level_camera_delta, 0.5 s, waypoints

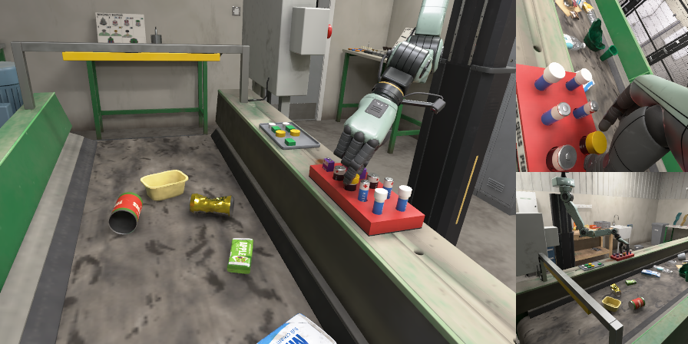R 220 323 728, -22 97 10, -54 -4 -84, 24, tips 19 26 149, 20 85 150, 8 53 84, -13 49 76. Base. Camera 590, 2 41 91, 100 -5 0

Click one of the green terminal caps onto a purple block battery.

R500476500500500500498t500501500i500499500m500500504r500500503 B500500500
